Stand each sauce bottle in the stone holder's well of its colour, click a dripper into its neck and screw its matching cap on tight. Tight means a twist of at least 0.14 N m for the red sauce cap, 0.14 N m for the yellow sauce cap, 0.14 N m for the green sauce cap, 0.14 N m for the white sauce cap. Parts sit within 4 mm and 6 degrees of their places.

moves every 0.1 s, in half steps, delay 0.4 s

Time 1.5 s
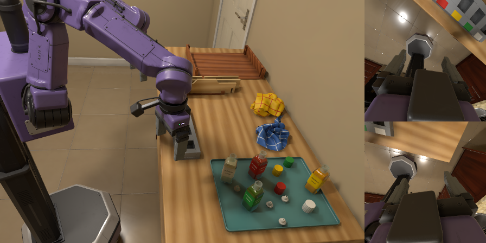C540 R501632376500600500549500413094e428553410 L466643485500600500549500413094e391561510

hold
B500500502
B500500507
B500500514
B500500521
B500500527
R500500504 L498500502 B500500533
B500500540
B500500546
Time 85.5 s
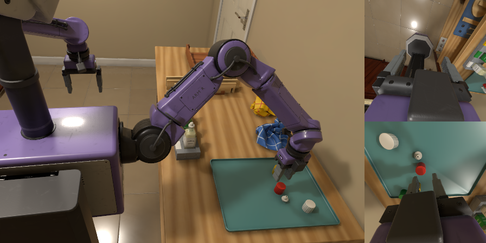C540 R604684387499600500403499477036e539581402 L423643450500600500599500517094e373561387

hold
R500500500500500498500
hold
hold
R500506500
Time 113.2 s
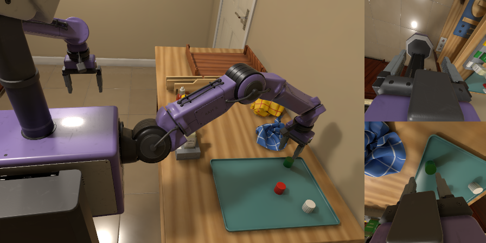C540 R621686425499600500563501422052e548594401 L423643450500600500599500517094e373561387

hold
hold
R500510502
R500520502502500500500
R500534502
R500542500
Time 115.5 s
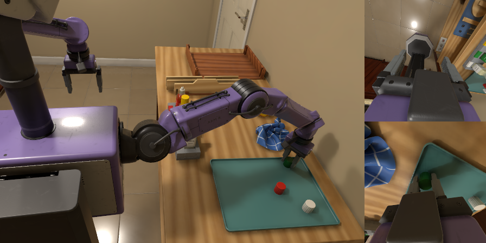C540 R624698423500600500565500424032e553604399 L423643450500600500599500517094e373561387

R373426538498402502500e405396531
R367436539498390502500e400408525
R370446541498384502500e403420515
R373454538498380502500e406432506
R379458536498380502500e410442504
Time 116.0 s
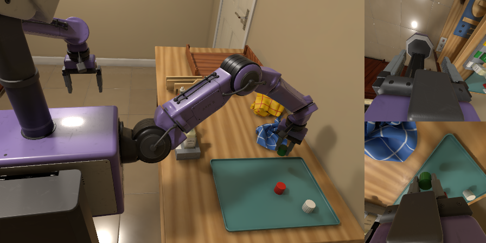C540 R611683428501600501584500446032e542586403 L423643450500600500599500517094e373561388

R381458535500380502500e409450500
R383458535500380502500e407456498
R383458537500380500500e409462492
R383458537498378500500e406468490
R381458537498378500500e404474490
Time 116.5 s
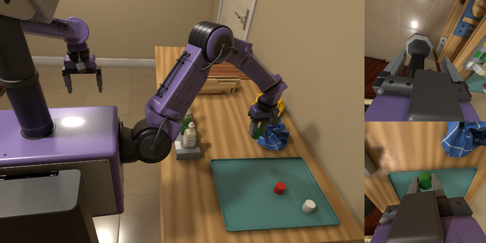C540 R580670437500600500592500539032e516565406 L423643450500600500599500517094e373561388

R375458538498380502500e398478489
R372458540500380502500e399482481
R364460541500384502500e414482467
R364464541500392502500e435484455
R373480538498412502500e455488461
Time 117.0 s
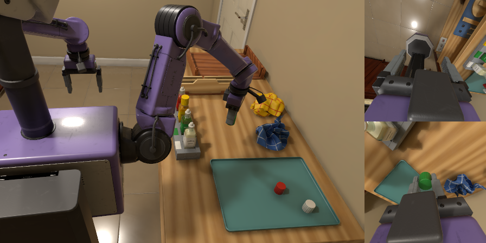C540 R557661444501600500533500594032e499559404 L423643450500600500599500517094e373561387

R395498532500432502500e471494475
R428514522500454502500e487498491
R459522515500472502500
R483518506500486502500
hold
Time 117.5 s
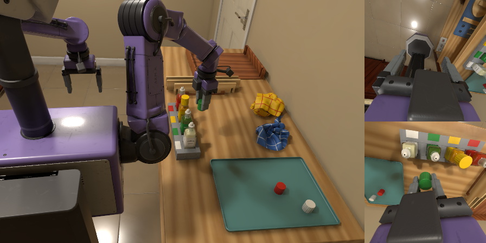C540 R526653453501600500447501585032e480555396 L422643450500600500599500517094e373561387

hold
hold
hold
R500510502
R500520502
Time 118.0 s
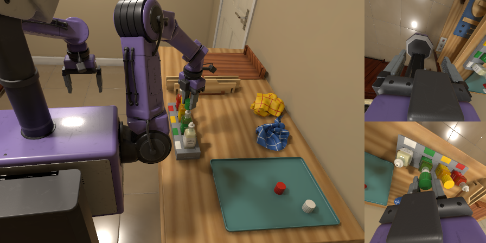C540 R519656455500600500434500575032e480555397 L423643450500600500599500517094e373561387

R500528502
R500528500
R500526500
R500524500
R500520500
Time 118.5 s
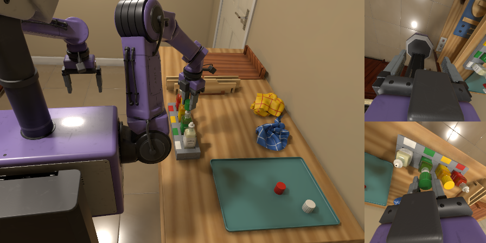C540 R519658455500600500433500575032e481556398 L423643450500600500599500517094e373561387

R500516500500506500500
R500510498500534500500
R500504500500568500500e464512516
R500502500500604500500
R500502500500626498500
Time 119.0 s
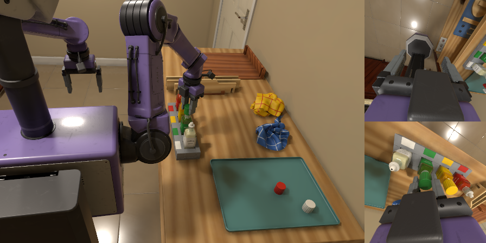C540 R519664456500600500433500575032e482557401 L423643450500600500599500517094e373561387

R500502500500640498500e443526526
R500502500500644500500
R500502500500644500500
R500502500500644500500e477516513
R498502500500644500500e491508507
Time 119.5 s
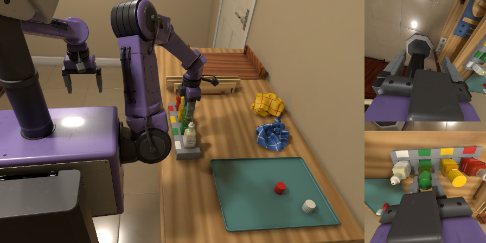C540 R519665455500600500483500598032e475559404 L422643450500600500599500517094e373561387

R500502500500644500500e502502502
R500502500500644500500e502500502
R500502500500644502500e500502504
R498502500500644502500e500502504
R498502498500644502500e502500502
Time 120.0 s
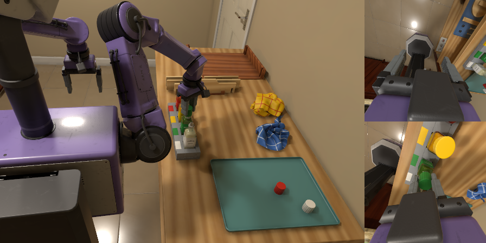C540 R519665456500600500581500559032e467563408 L422643450500600500599500517094e373561387

R498502498500644502500e500502502
R498504500500646502500e502500502
R498504500500646502500e506498499
R498504500500644502500e508498499
R498504500500644502500e502500500
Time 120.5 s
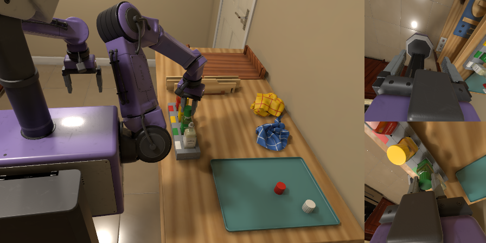C540 R519665456500600500583500444032e467564408 L423643450500600500599500517094e373561388

R498504500500644502500e500500502
R498504500500644502500e502500500
R498504500500642502500e506496499
R498502500500626502500e504498500
R498502502500606500500
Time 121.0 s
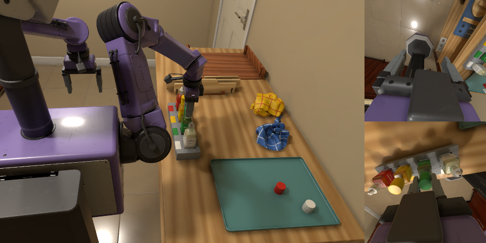C540 R519665455500600500486500401032e467564408 L423643450500600500599500517094e373561387

R498502502500566500500
R496502502500532500500
hold
hold
hold
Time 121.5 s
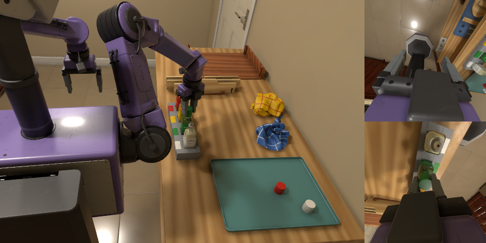C540 R519665455500600500410500456032e466565409 L423643450500600500599500517094e373561387

R500500500500500500500
hold
hold
hold
R500500500500500500515
R500500502500500500511
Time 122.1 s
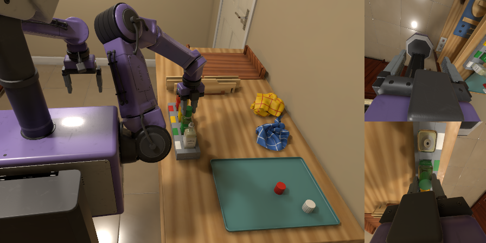C540 R519665455501600500407501464032e465565409 L423643450500600500599500517094e373561387

hold
hold
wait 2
R498500498500498500500
R498500498500472502500e529482487
R498502498502438502500
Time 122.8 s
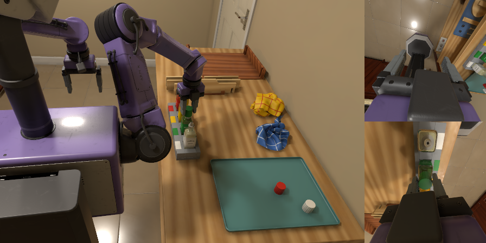C540 R519665456501600500407501464043e465565409 L423643450500600500599500517094e373561387

R500502500502402502500
R500502500500376500500
R500500500500362500500e546480481
R498498500500358500500
R500498500500356500500
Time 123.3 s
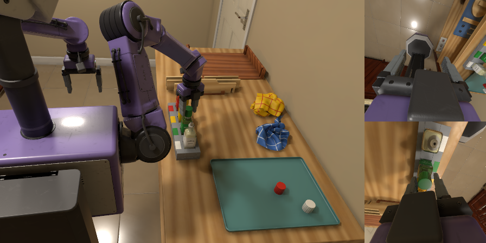C540 R518666455500600500418500443043e469563407 L422643450500600500599500517094e373561387

R500500500500356500500
R500500500500356500500
R500500500500356500500
R500500500500356500500
R500500500500356500500
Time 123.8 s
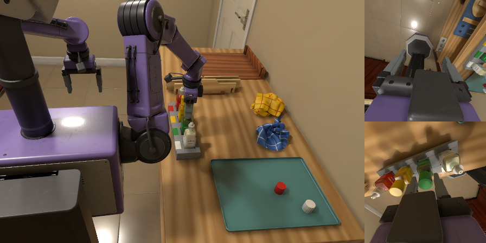C540 R518666455500600500521500402043e483557401 L422643450500600500599500517094e373561387

R500498500500358500500
R500498500500358500500e558502479
R500500500500356500500e531502491
R500500500500356500500e510502497
R498500500500356500500e500502500
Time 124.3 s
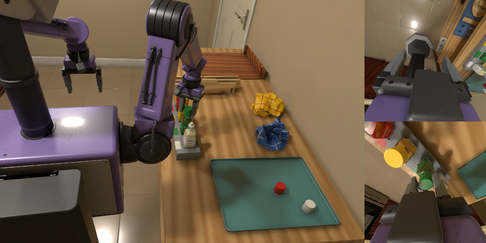C540 R519666455500600500597500476043e500555395 L422643450500600500599500517094e373561387

R498500500500356500500e498500500
R500500500500356500500e498500500
R500500498500356500500e498500500
R500500498500356500500e498500500
R500500500500358500500e498498500
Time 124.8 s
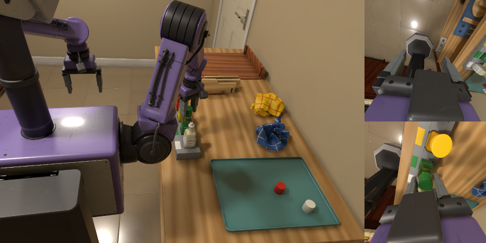C540 R518666456500600500564500577043e504556394 L422643450500600500599500517094e373561387

R500500500500370500500e498498500
R500500500500388500482e498500500
R500500500500426500500
R500500500500462500500
Re498498500
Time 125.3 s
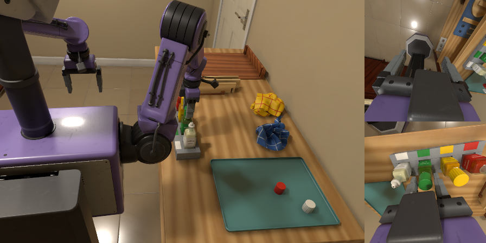C540 R519666456500600500471500596043e504556394 L423642450500600500599500517094e373561387

R500500500500500500500
R500500500500528500490
R500502500500562500500
R500502500500598500500
R500502500500624500500e429500528
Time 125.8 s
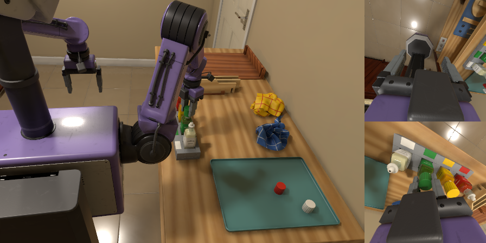C540 R519666455500600500433500575032e504556394 L423642450500600500599500517094e373561387

R500502500500638498500
R500502500498642498500
R500502500498644500500
R500502500500644500500e431518530
R500502498500644500500
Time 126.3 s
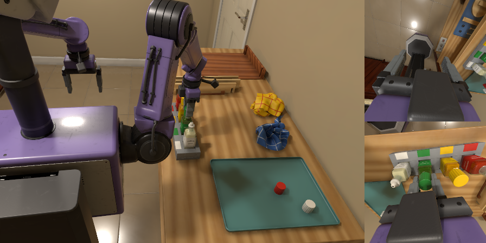C540 R519666456500600500501500600032e492555398 L423643450500600500599500517094e373561387

R498502498498644500500
R498502500498644500500e441526529
R498502500498642500500
R498502498500642500500e449528526
R498502498500644502500e468520518
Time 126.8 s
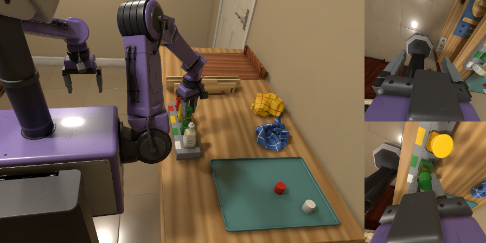C540 R519666456500600500590500543032e477559404 L423643450500600500599500517094e373561387

R498502498500644502500e481512512
R498502500500644502500e496504504
R498502500500644502500e506498501
R498502500500644502500e510496499
R498502500500644502500e504498500
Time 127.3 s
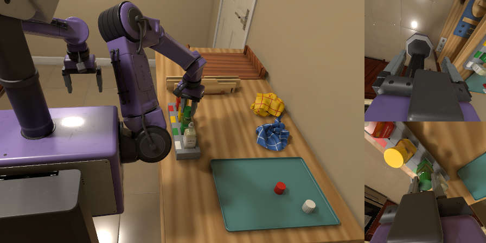C540 R519666456501600500585500447032e468563408 L423643450500600500599500517094e373561387

R498502500500644502500e502500502
R498502500500644502500e502500500
R498502500500642502500e508496497
R498502500500630502500e504498500
R498502500502612502500e508496497
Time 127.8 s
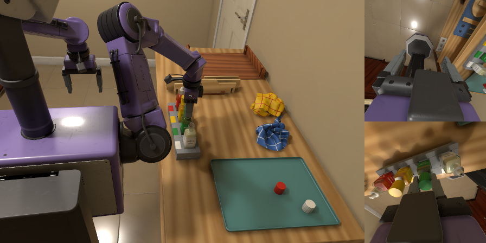C540 R519666455501600500490500401032e467564409 L423643450500600500599500517094e373561388

R498502500500578500500e508494497
R500502498500542500500
R500502498
hold
hold
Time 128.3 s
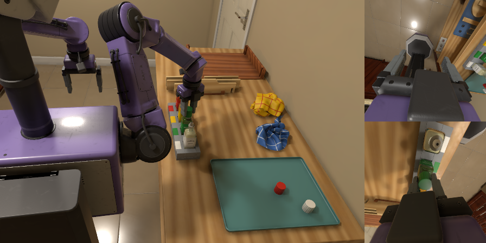C540 R518666456500600501410500457033e468564408 L422643450500600500599500517094e373561387

R500500498500500500500
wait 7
R500500498500500500520
hold
hold
hold
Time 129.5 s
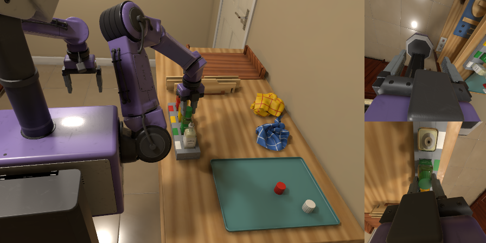C540 R518666456500600501408500462032e469563408 L423643450500600500599500517094e373561388

R500498502
R500488500500502500500
R502472498
R509444491
R524422483498498500500
R560434463498490500500
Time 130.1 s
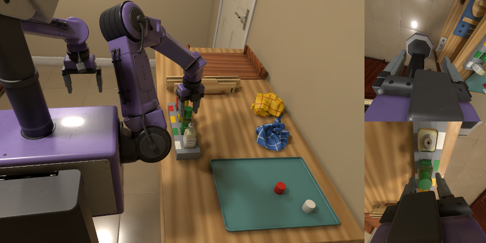C540 R518666456500600501408500462052e469563408 L423643450500600500599500517094e373561388

R596466441498480500500
R623504426500470500500
R630528419500462500500e588492510
R629540415500458500500e589502520
R625542414500454498500e586512529
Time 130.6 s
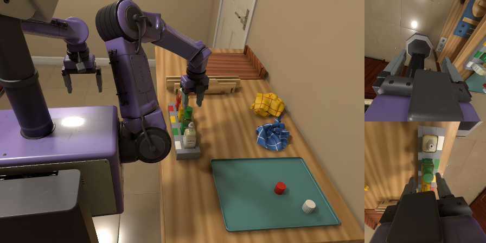C540 R523655453500600500408500461052e469560402 L422643450500600500599500517094e373561388

R625540412500450498500e595512520
R625542410500448496500e599518517
R624542406500446498500e607520502
R624544406500444498500e605528500
R620542404500444498500e603538501
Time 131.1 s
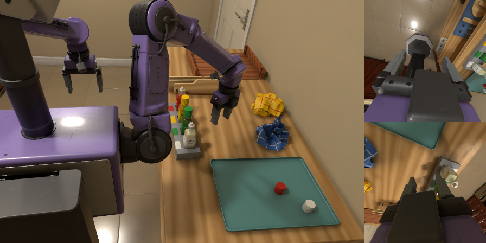C540 R553660434499600501425500434052e493559405 L423643450500600500599500517094e373560387

R618542402500444496500e599546503
R618540400500444496500e600550495
R618540398498446496500e601558489
R615542397498448498500e599566485
R615544395500452498500e597576483
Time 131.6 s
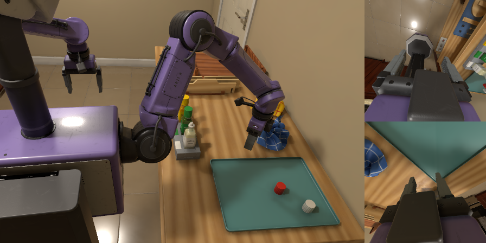C540 R578668416499600501455500411052e512563405 L423643450500600500599500517094e373561388

R611542395500456498500e592584478
R609542393500460496500e587592470
R596540403500468496500e576590463
R580540419500474496500e563584465
R554536446500484498500e544568475
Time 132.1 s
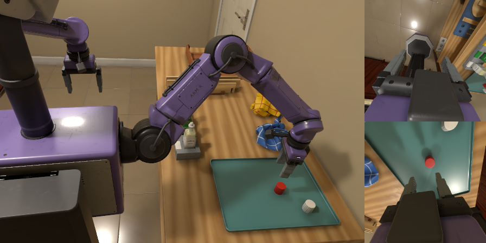C540 R604677394499600500494500400052e535577403 L423643450500600500599500517094e373560387

R531532468500490498500
R513522487
hold
hold
hold
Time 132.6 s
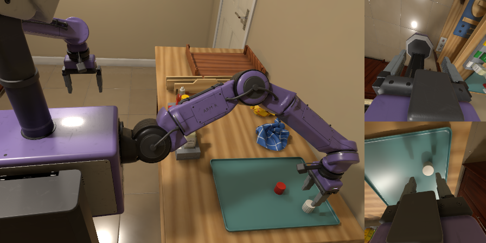C540 R624686375499600500517500401052e551596396 L423642450500600500599500517094e373561388

hold
R500510502
R500520502500500498500
R500534502
R500540502
